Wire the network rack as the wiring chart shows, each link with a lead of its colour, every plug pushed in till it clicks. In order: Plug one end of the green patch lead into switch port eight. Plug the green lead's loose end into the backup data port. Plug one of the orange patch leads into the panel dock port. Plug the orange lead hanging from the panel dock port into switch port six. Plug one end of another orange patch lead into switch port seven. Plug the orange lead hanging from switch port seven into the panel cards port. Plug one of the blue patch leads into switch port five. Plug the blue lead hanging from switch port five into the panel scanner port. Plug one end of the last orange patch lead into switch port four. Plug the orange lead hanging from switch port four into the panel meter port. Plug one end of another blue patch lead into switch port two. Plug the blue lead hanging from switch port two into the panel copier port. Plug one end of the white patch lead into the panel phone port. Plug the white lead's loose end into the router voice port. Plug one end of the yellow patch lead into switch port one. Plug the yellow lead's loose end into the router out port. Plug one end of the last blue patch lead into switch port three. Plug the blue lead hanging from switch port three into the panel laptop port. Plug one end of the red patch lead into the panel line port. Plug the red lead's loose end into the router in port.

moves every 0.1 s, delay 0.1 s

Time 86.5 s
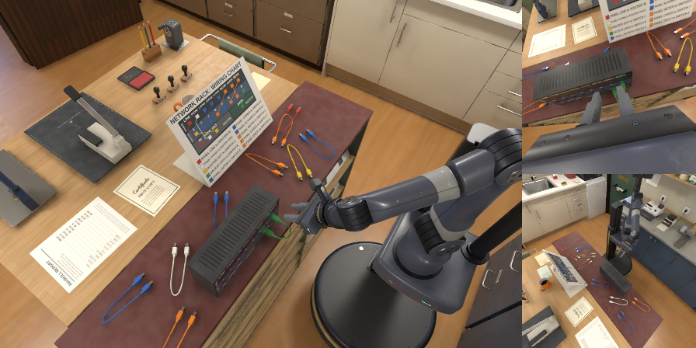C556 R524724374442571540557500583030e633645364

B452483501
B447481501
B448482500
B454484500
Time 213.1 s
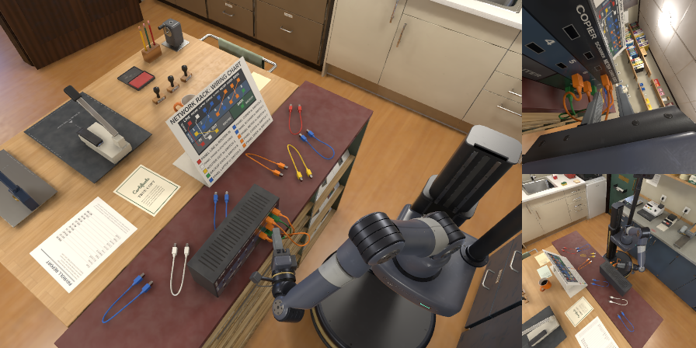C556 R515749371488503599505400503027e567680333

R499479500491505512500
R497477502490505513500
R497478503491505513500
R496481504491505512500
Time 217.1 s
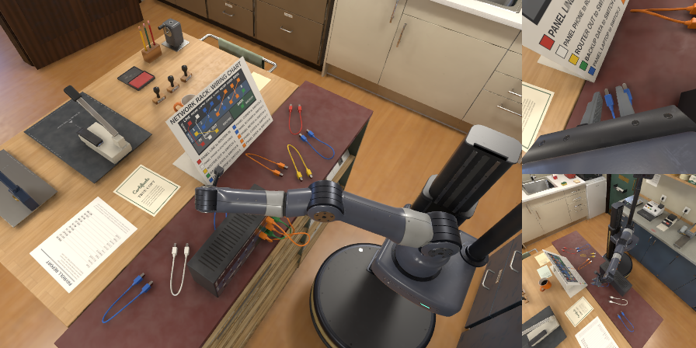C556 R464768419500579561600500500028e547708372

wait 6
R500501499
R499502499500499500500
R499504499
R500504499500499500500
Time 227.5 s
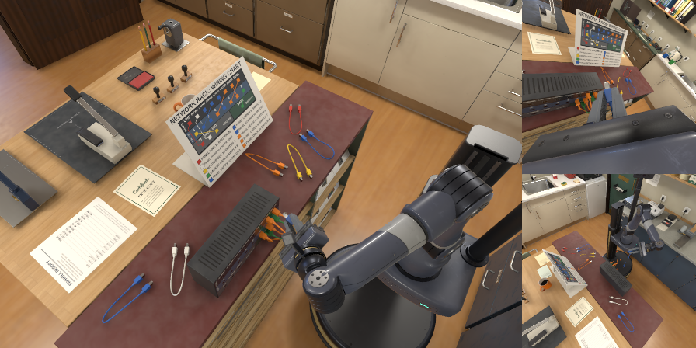C556 R522700354480541589557431545013e603652344

R499534498509499488500
R499533499509499488500
R499533500509500488500
R498533501509500488500
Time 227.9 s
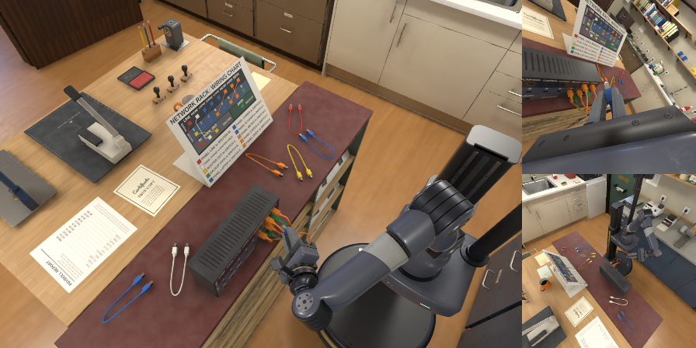C556 R521715352485531594542416534013e594658337

R497533502509500488500
R498533502509500489500
R498532502508500490500
R497534502508500490500
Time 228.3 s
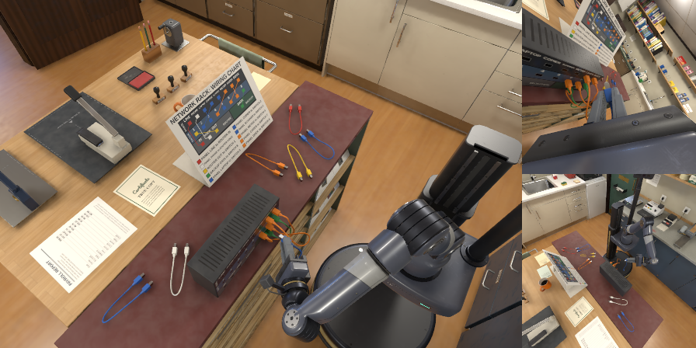C556 R520729353490520597526406522013e583667331

R497534503508500490500
R497534503508500491500
R496532503507500491500
R495529503506500492500
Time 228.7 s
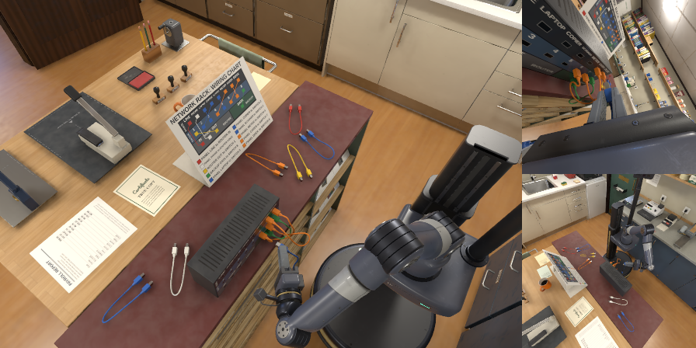C556 R518744354492509599512401510013e573678326

R494527504505500493500
R493522505503500495500
R492517507502500497500
R490512508
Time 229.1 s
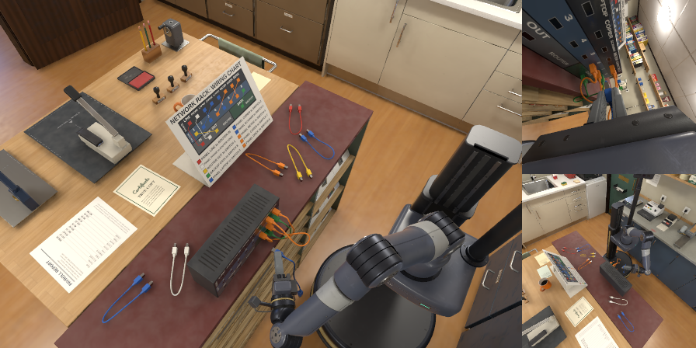C556 R516756355493502600502400502013e566689323

R489509509501500499500
R488507509
R488506509
R488504508
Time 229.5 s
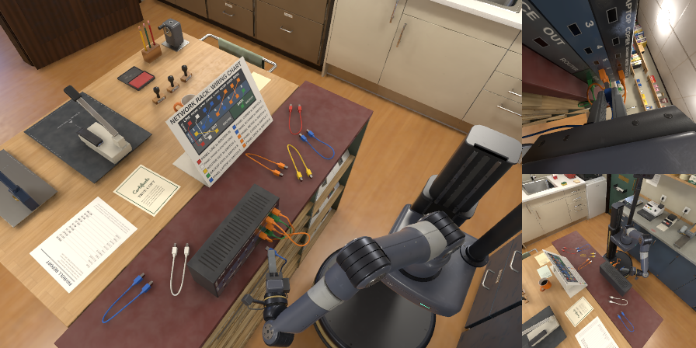C556 R511761358493500600500400500013e561694324

R490503508
R492501506
R494500505
R496500503
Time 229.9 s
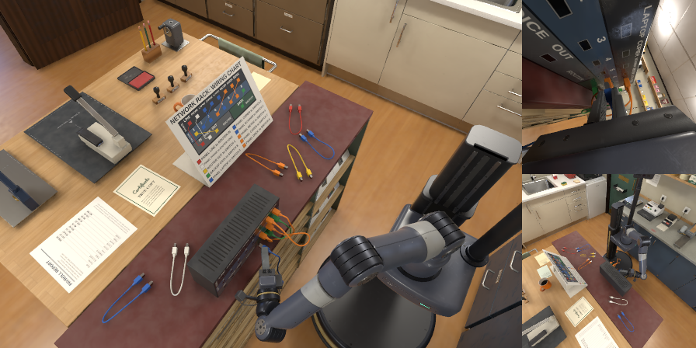C556 R506762361493500600500400500013e559697326

R498499503
hold
hold
hold
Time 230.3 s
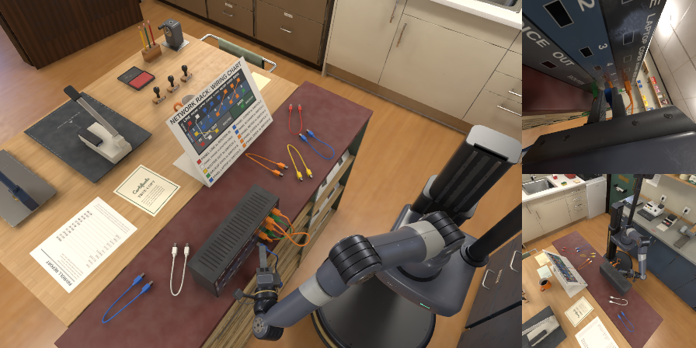C556 R504762362493500600500400500013e558697327

hold
hold
hold
hold
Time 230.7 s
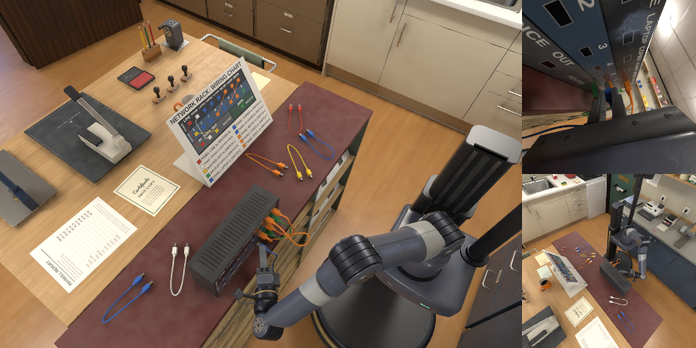C556 R504762362493500600500400500013e558697327

hold
hold
hold
hold
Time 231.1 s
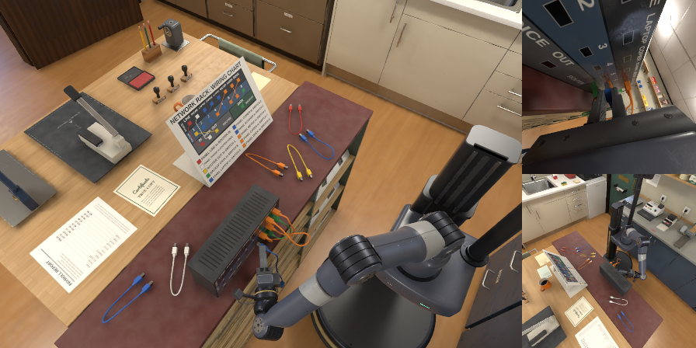C556 R504762362493500600500400500013e558697327

hold
hold
hold
hold
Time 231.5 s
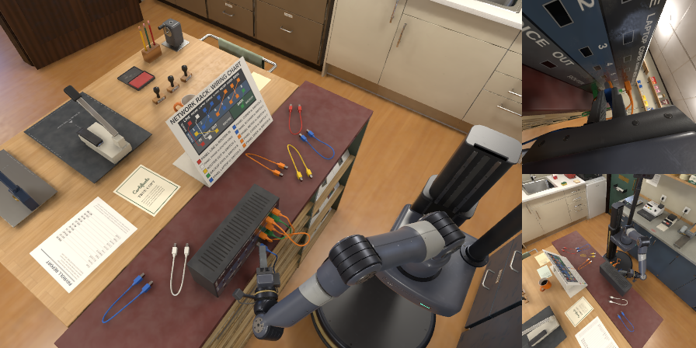C556 R504762362493500600500400500013e558697327

hold
hold
hold
hold
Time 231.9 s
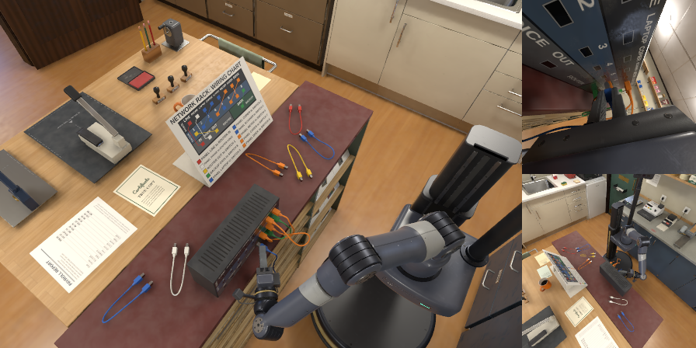C556 R504762362493500600500400500013e558697327

hold
hold
hold
hold
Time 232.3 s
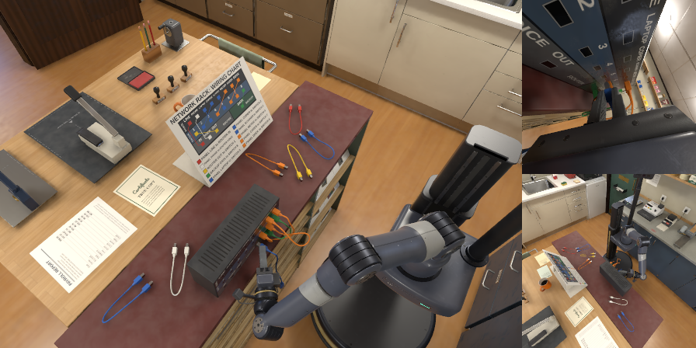C556 R504762362493500600500400500013e558697327

hold
hold
hold
hold
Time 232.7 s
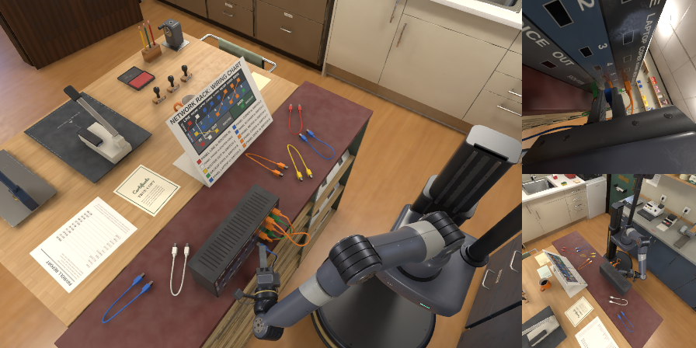C556 R504762362493500600500400500013e558697327

hold
hold
hold
hold
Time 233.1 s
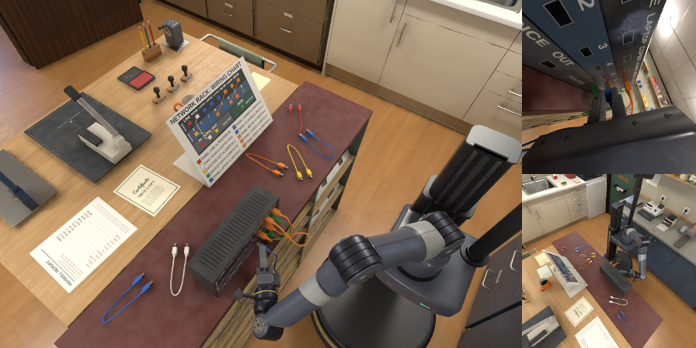C556 R504762362493500600500400500013e558697327

hold
hold
hold
hold
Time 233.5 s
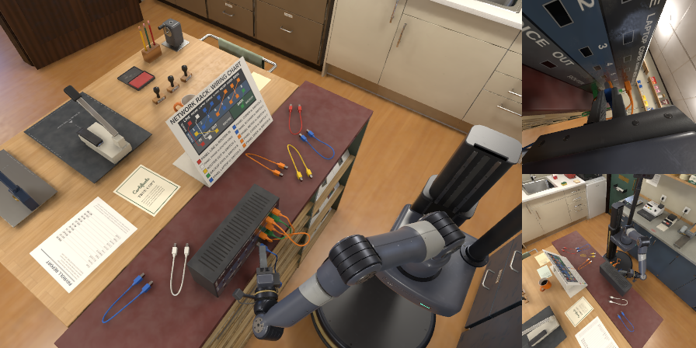C556 R504762362493500600500400500013e558697327

R499500501
R498500501500501500500
R497500501
R497500501
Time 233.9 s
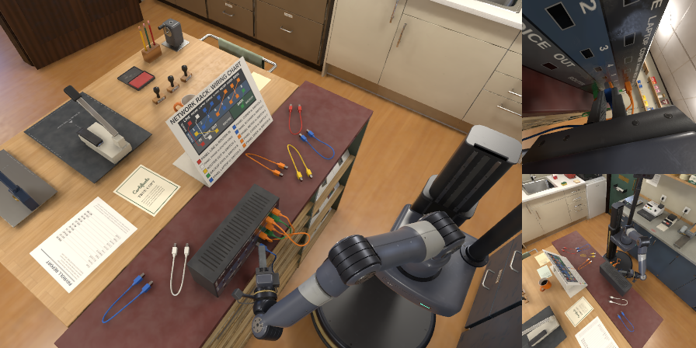C556 R504762363493500600500400500013e558698327

R498500501500501500500
R498500501
hold
R499499502
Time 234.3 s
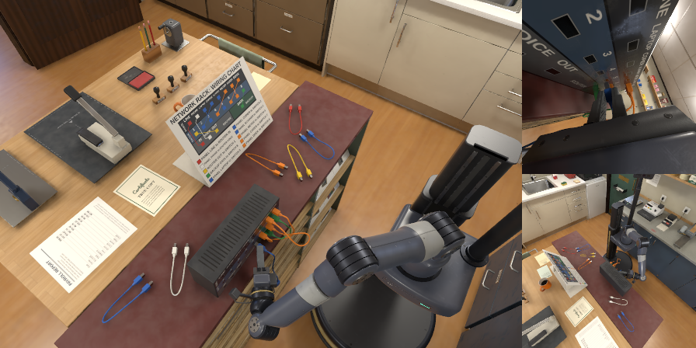C556 R502763363495500600500400500013e557699328

R499499502
R499499502
hold
R500499501
